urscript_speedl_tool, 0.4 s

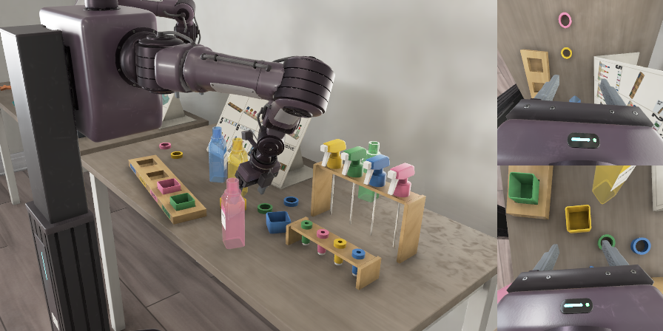R -2 601 1190, -27 90 35, 78 0 62, 84. L -210 442 1667, 0 100 0, 88 0 47, 80. Base. Camera 679, 0 40 92, 100 0 0

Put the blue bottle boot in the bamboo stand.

speedl(in_tool([-0.004, -0.001, -0.017, 0.00, -0.66, 0.01]), a=5) # right
rq_move(59) # right
speedl(in_tool([0.001, 0.000, 0.000, 0.00, 0.00, 0.00]), a=5) # left
rq_move(69) # left
set_base([0.000, 0.000, 0.000])
